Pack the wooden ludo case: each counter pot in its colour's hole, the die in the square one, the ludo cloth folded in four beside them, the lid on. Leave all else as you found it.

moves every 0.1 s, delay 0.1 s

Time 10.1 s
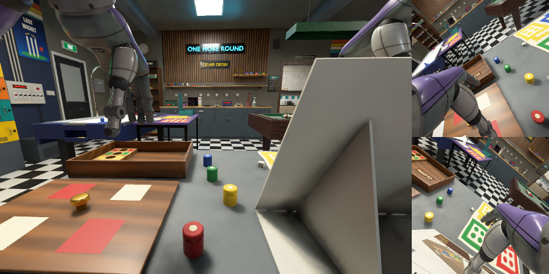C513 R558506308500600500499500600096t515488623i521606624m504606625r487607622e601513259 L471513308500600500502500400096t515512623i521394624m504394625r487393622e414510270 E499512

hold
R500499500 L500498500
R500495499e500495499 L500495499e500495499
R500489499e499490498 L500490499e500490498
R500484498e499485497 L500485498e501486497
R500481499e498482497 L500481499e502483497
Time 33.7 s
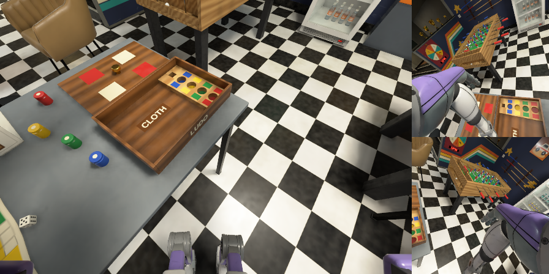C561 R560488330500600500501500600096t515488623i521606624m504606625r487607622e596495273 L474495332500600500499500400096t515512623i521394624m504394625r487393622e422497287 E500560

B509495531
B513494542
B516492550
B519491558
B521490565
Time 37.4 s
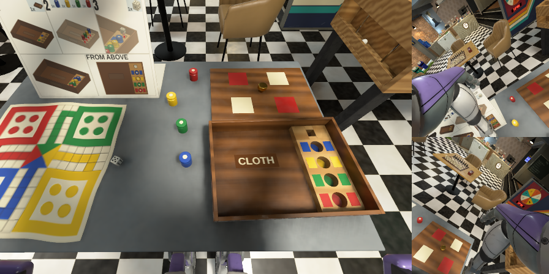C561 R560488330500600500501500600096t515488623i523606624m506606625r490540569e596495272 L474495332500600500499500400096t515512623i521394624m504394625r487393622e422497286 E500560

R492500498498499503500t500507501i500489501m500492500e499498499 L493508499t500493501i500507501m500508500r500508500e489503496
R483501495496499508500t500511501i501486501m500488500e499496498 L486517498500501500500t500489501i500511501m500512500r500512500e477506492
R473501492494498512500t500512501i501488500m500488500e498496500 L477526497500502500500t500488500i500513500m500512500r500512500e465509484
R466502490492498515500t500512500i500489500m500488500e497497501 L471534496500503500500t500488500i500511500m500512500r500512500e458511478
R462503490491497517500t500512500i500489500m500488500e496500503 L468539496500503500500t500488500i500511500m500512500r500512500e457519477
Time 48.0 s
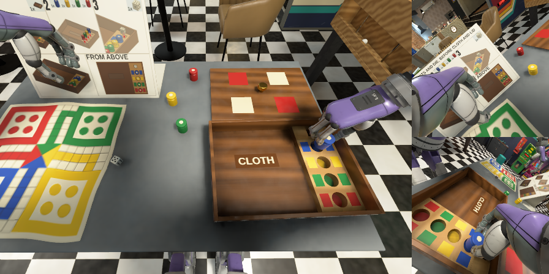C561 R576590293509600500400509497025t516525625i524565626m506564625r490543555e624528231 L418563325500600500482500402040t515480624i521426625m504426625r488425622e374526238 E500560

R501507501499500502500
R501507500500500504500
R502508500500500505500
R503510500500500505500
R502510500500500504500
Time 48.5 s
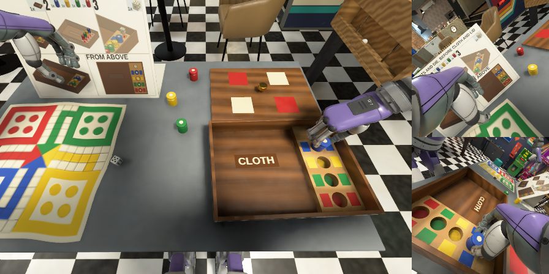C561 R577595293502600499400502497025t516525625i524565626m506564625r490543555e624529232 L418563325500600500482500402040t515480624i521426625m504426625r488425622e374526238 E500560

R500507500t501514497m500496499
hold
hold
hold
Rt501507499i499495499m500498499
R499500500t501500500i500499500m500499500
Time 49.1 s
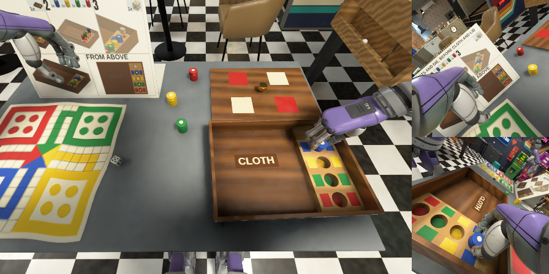C561 R577597293500600499400500498025t515525625i524565626m506564625r490543555e624529232 L418563325500600500482500402040t515480624i521426625m504426625r488425622e374526238 E500560

Rt500499500i500501500m500501500
Rt500499500i500502500m500502500
Rt500499500i500502500m500503500
R500498500t500498500i500503500m500503500
R500489500t500493500i500509500m500509500r500499504
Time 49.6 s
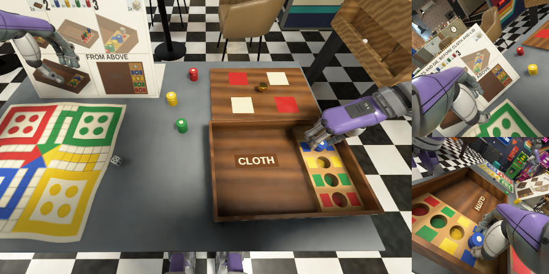C561 R577597293500600499400500498030t515522625i524568626m506567625r490543555e624529232 L418563325500600500482500402040t515480624i521426625m504426625r488425622e374526238 E500560

R499478500t500492500i500511500m500511500r500499505
R494468501t500495499i499508499m500509500r500499505
R486464503500501500500r500499506
R469476506500503500500r500499505e499495512
R454490509500505500500r500499504e496496522
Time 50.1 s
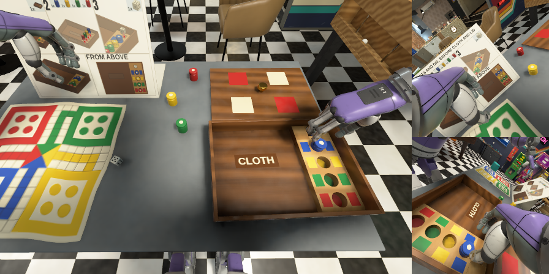C561 R574585294500600499400500498048t515515624i523578625m506578625r490541562e624528231 L418563325500600500482500402040t515480624i521426625m504426625r488425622e374526238 E500560

R446498510500506500500e492498531
R445501510500506500500
R445501510500506501500
R445501510501506501500
R445501510501506501500e480499540
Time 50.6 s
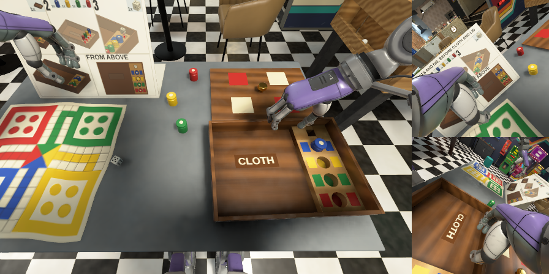C561 R544582300500600498400501509048t515515624i523579625m506578625r490540566e618527251 L418563325500600500482500402040t515480624i521426625m504426625r488425622e374527238 E500560

R446501510501506501500e478496540
R446501510501506501500e472495542
R445502510501506500500
R445501511501506500500
R446502511501506501500
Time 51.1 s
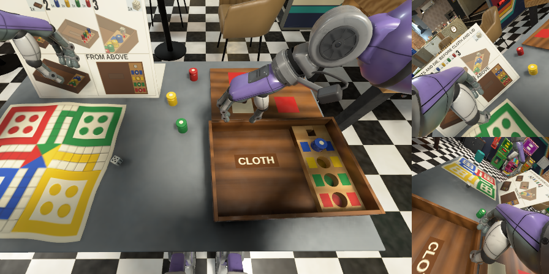C561 R518583305501600499402501519048t515515624i523579625m506578625r490540566e607525269 L418563325500600500482500402040t515480624i521426625m504426625r488425622e374526238 E500560

R445501510501506501500
R445502510501506501500e454498533
R449507510501506500500e454500528
R453514509501507500500e457506523
R471520506500506501500e472511513
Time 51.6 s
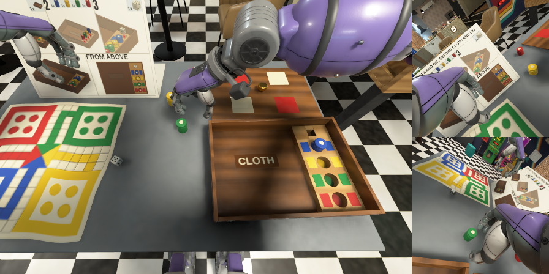C561 R487585311501600500405501530048t515515624i523579625m506578625r490540566e580526290 L418563325500600500482500402040t515480624i521426625m504426625r488425622e374527238 E500560

R487521503500504501500
R497514502
hold
R500501500
hold
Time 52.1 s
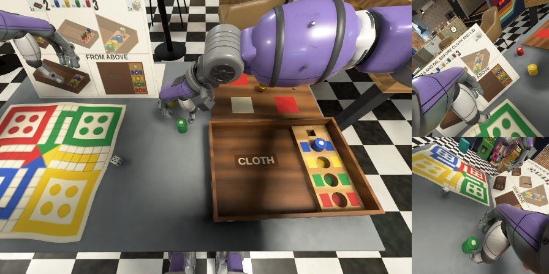C561 R482592312500600500406500535048t515515624i523579625m506578625r490540566e577529291 L418563325500600500482500402040t515480624i521426625m504426625r488425622e374526238 E500560

R500501500t500503501i500498500m500497500
R500507500t500505501i500495500m500495500
R500514500m500495500
R500517500t500505500i500495500m500495500
R500515500t500505500i500495500m500495500
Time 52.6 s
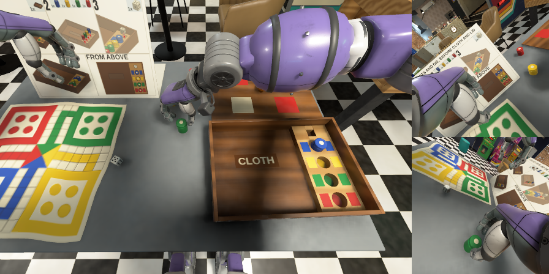C561 R481596312500600500406500535038t515520625i523573625m506573625r490540566e576532291 L418563325500600500482500402040t515480624i521426625m504426625r488425622e374527238 E500560

R501509500t500505500m500495500
Rt500505500i500496500m500495500
Rt500505500i500496500m500495500
Rt499503500i500496500m500497500
Ri501500500m500499499
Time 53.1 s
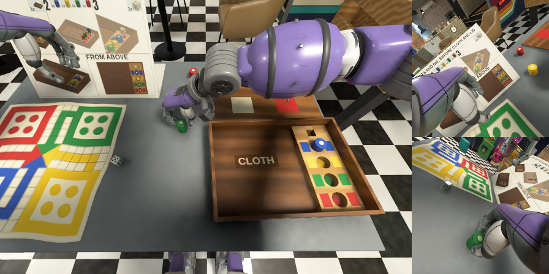C561 R482599312500600500406500535027t516525625i523568625m506567626r490540566e576534291 L418563325500600500482500402040t515480624i521426625m504426625r488425622e374526238 E500560

R500499500t500507498i500499499m500497498
R500490500t501512497i500497499m500495498r500500497
R500478500500499500500t501513496i499495499m500493498
R502464499500497499500t501512497i499494499r500500497
R506458497500496499500r500500497e506472498
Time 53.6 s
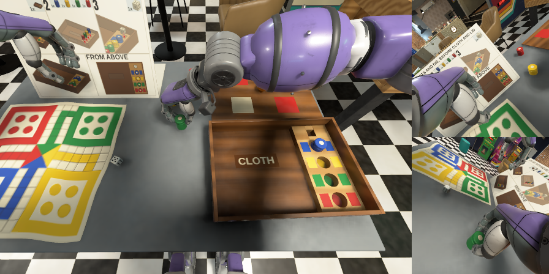C561 R482593312500600500406500534025t515528624i524568625m506567625r490540563e577531291 L418563325500600500482500402040t515480624i521426625m504426625r488425622e374527238 E500560

R522464490500495499500e522475490
R539478483500494499500r500500497e536485481
R549490479499494499500
R551497478499495498500r500501497
R551500478499495498500
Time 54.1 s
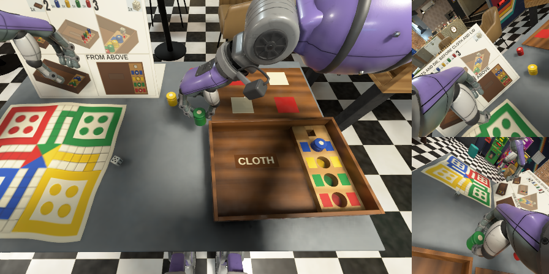C561 R501579303502600500403502524025t515527624i524568625m506567625r490541558e595522280 L418563325500600500482500402040t515480624i521426625m504426625r488425622e374527238 E500560

R552501478499495498500
R553502477499495499500r500501499e541501455
R552501477499495499500
R553501477499495498500
R552501478499495498500r500501499
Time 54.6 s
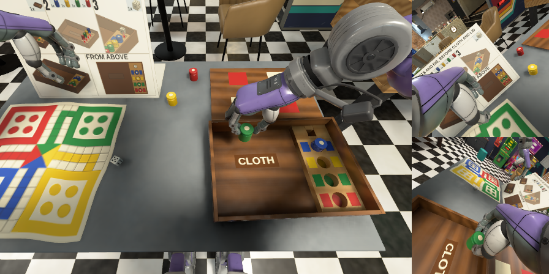C561 R526579292504600500401504516025t515527624i524568625m506567625r490542557e613523261 L418563325500600500482500402040t515480624i521426625m504426625r488425622e374526238 E500560

R553502477499494498500
R554501477499494498500
R553501477499495498500
R552501478499495498500
R553501478499495498500
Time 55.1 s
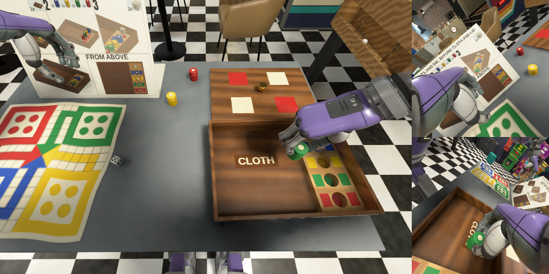C561 R557579279506600501400506506025t515527624i524568625m506567625r490543556e625526224 L418563325500600500482500402040t515480624i521426625m504426625r488425622e374526238 E500560

R551503478499495498500
R547510480499495498500e498505460 Le501500500
R537518484499495498500
R521523492t502511498
R508523497
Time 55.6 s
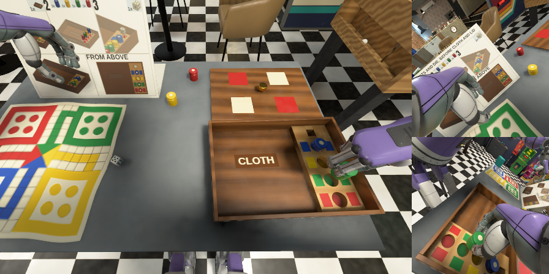C561 R577586270508600501400508498025t516527624i524568625m506567625r490543556e624528207 L418563325500600500482500402040t515480624i521426625m504426625r488425622e374527238 E500560

R502514500499499499500
hold
hold
hold
R500504500501501503500
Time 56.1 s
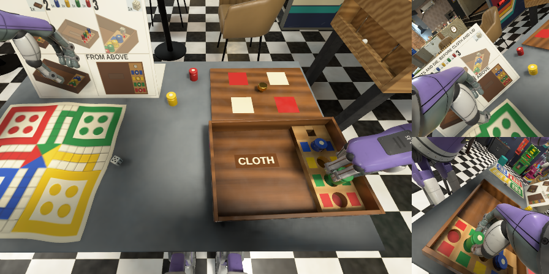C561 R577589270509600500400509497025t516527625i524568625m506566625r490543556e624528208 L418563325500600500482500402040t515480624i521426625m504426625r488425622e374526238 E500560

R501508500501501505500
R502509500501500505500
R502507500501500503500
R502507500500500504500
R502508500500500505500
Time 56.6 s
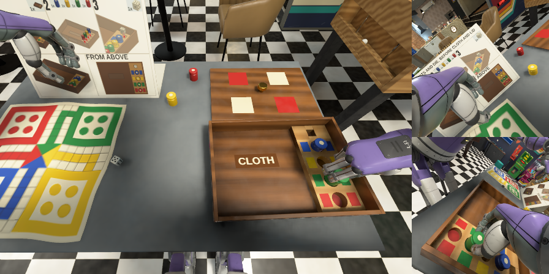C561 R578593270502600502400502497025t516527625i524568625m506566625r490543556e624528206 L418563325500600500482500402040t515480624i521426625m504426625r488425622e374527238 E500560

R502510500500500505500
R502511500
R501507500500500502500t500512496m500495498
hold
hold
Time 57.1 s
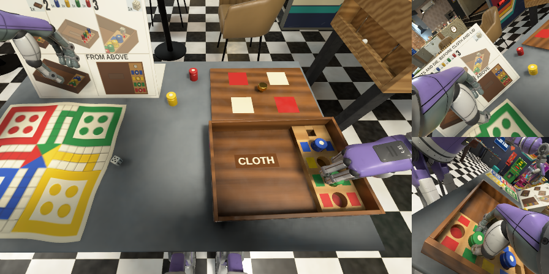C561 R578597270495600501400495497025t516527625i524567625m506566625r490543556e624528207 L418563325500600500482500402040t515480624i521426625m504426625r488425622e374527238 E500560

hold
R499500500t500509498i499496499m500496499
Rt500503500i500499500m500498500
R499500500t500499500i500501500m500501500
Rt500499500i500501500m500501500
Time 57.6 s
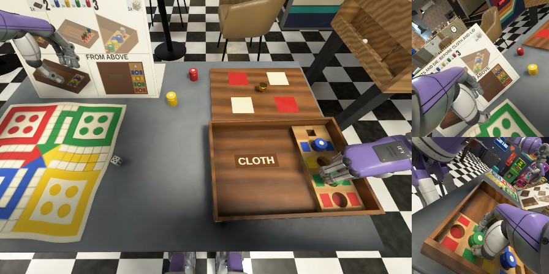C561 R578597270495600501400495497027t516526624i524568625m506567626r490543556e624528207 L418563325500600500482500402040t515480624i521426625m504426625r488425622e374526238 E500560

Rt500499500i500502500m500502500
R500498500t500498500i500503500m500503500
R500489500t500494500i500506500m500506500r500499502
R499478501t500491500i500508500m500509500r500499505
R496467504500501500500r500499505e498502497
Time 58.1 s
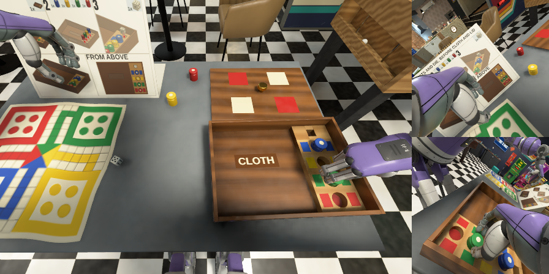C561 R578594270495600501400495497037t516521624i524573625m506572626r490542557e624528206 L418563325500600500482500402040t515480624i521426625m504426625r488425622e374527238 E500560

R490464510499503500500r500499506e500503504
R480474522499510500500t499498500r500499505
R469488533499516500500r500499504
R463498539500518500500
R461501541500519500500
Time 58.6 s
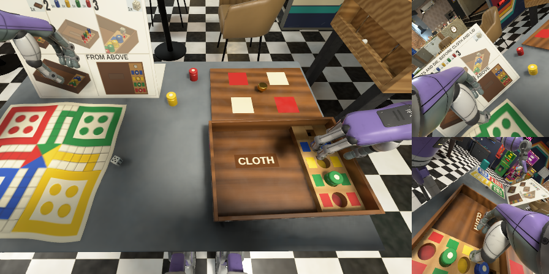C561 R568582281496600501401496514048t515515624i524578625m507578626r490540565e625528212 L418563325500600500482500402040t515480624i521426625m504426625r488425622e374527238 E500560

R460501541500519500500
R459501542500519500500
R459501541501519500500
R459501541501520500500e486493552
R458501540501520500500e481493553
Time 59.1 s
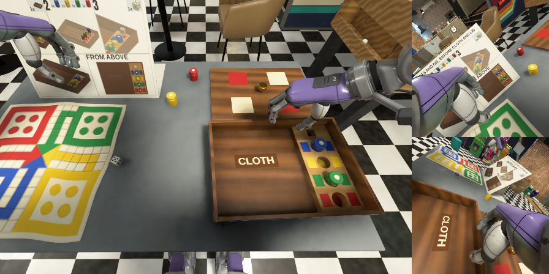C561 R547582303497600501412497547048t515515624i524578625m506578626r490540565e623526238 L418563325500600500482500402040t515480624i521426625m504426625r488425622e374527238 E500560

R459501536501520500500e476495551
R458501533500520500500e474497549
R458501531500520500500e470498547
R455502530501519500500e464500547
R452501529501518500500
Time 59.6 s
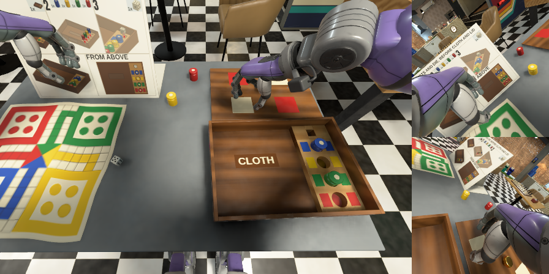C561 R523583322498600501436498577048t515515624i524578625m506578626r490540565e606524270 L418563325500600500482500402040t515480624i521426625m504426625r488425622e374527238 E500560

R449502526500517500500 L500501500
R448502523501518500500
R445502519501518500500e440502537
R444502515500518499500e436500532
R444501513500519499500e433502526
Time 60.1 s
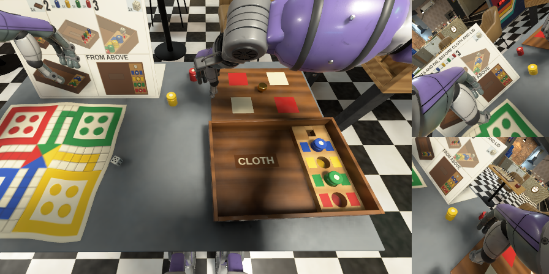C561 R498583333499600500461499592048t515515624i524578625m506578626r490540565e584525288 L418563325500600500482500402040t515480624i521426625m504426625r488425622e374527238 E500560

R445503512501519500500e433505519
R450507511501519500500e435507512
R458513509500518499500e441510506
R473520506500515499500e457513502
R488522503501510500500e476513500
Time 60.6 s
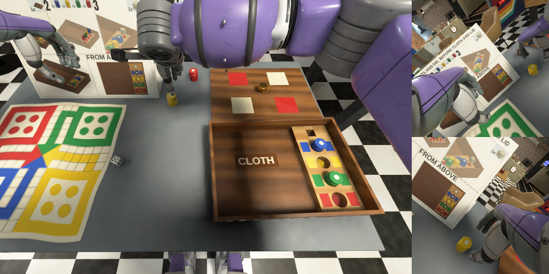C561 R472588339500600499496501600048t515515624i524578625m506578626r490540565e547529297 L418563325500600500482500402040t515480624i521426625m504426625r488425622e375527238 E500560

R497514501501505500500
R500505500
hold
R500501500500500500500
R500501500t500503500i500497500m500496500
R500507499t500506500i500495500m500494500
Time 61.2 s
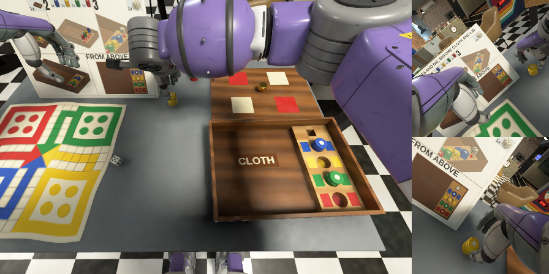C561 R471591340500600500501500600048t515515624i524578625m506578626r490540565e544531297 L418562325500600500482500402040t515480624i521426625m504426625r488425622e374526238 E500560

R501514499i500495500m500494500
R501517499t500505500i500495500m500494500
R501515499t500504500i500495500m500494500
R500509499t500504500i500495500m500494500
Rt500505500i500495500m500494500
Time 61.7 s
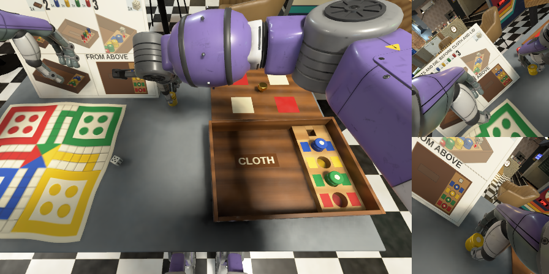C561 R472598339500600500501500600031t515523625i524570625m506568626r490540565e544535297 L418562325500600500482500402040t515480624i521426625m504426625r488425622e374526238 E500560

Rt500505500i500495500m500494500
Rt500500499i500495500m500499499
Rt500504499i500499499m500497498
R500498500t501510498i499498499m500496498r500500499
R500490500t501514497i499497499m500494498r500500497
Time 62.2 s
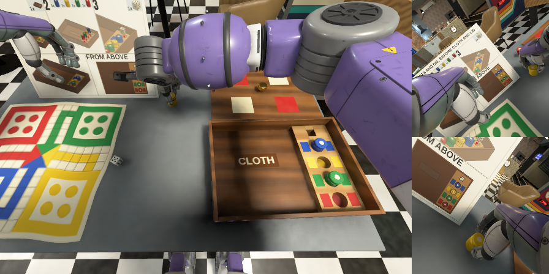C561 R472598339500600500501500600027t515523624i524565626m507565626r490540565e544535297 L418562325500600500482500402040t515480624i521426625m504426625r488425622e374526238 E500560

R500480500500498500500t501514497i499495499
R501468500499492500500m499493497r500500497e509479502
R504461499499486499500t501512497r500500497e518474501
R514465493499483499500e531478499
R526474486499482499500m500493498r500501497e541484497
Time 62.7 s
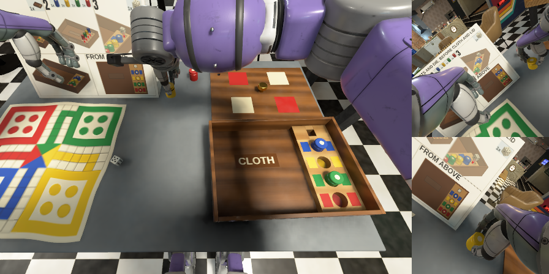C561 R472586339501600500490500599025t515525624i524566625m506565625r490540561e548527297 L418563325500600500482500402040t515480624i521426625m504426625r488425622e374526238 E500560

R537487480499482500500e552491493
R545494476499481500500e561495487
R549500474498482499500t500512498r500501498e562497481
R549500474498482499500
R549501474498482499500
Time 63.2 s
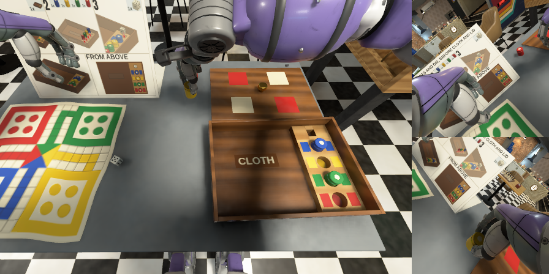C561 R494579327502600499455502589025t515525624i523566625m506565626r490542557e582523289 L418563325500600500482500402040t515480624i521426625m504426625r488425622e374527238 E500560

R549502474499482499500t500512497r500501499
R551502473499482499500
R550501473498482499500e548498457
R549501473498482499500e544497453
R549501473498482499500
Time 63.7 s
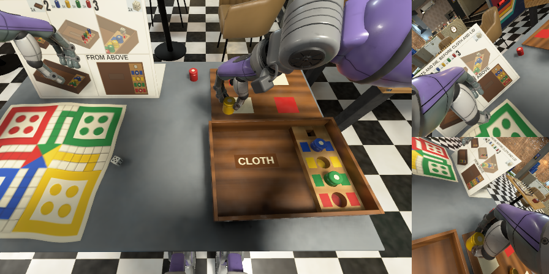C561 R520579313504600499428503570025t515525624i523566625m506565626r490543556e608523268 L418563325500600500482500402040t515480624i521426625m504426625r488425622e374526238 E500560

R550501473498482499500
R551501474498481499500
R550501474498482498500
R549502474498482498500
R550502473498482499500
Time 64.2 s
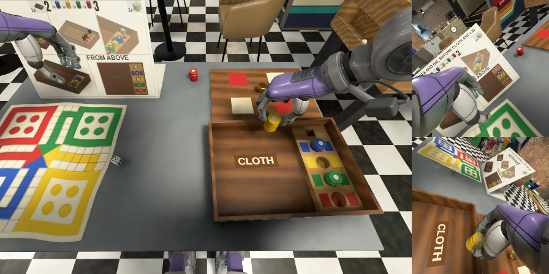C561 R543580300506600499411506546025t515525624i523566625m506565626r490543556e621525245 L418563325500600500482500402040t515480624i521426625m504426625r488425622e374527238 E500560

R551501473498481499500
R549501474498482499500
R548503474498482499500
R541511478498482499500e500504475
R530518485498484498500e499505489
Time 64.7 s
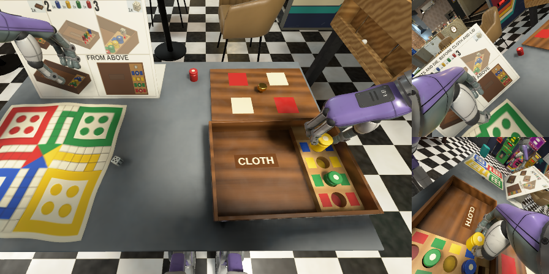C561 R569580286507600500401507514025t515525624i523566625m506565626r490543556e625527221 L418563325500600500482500402040t515480624i521426625m504426625r488425622e374527238 E500560

R516522493498490498500
R506521497499495499500
R501514499
R500505500500499500500
hold
